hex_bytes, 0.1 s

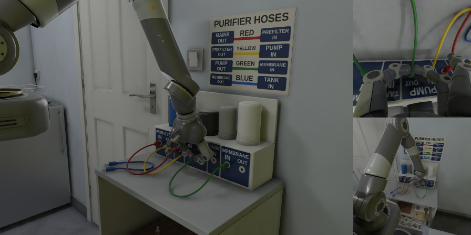R 63 334 893, 17 91 38, -73 -14 66, 1, tips 0 -15 159, 30 95 176, 0 10 161, -30 94 176. Camera 394, 0 21 98, 100 0 0

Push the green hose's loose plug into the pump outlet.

81080C7F9800800801FFF800800800800800800800800800800800800
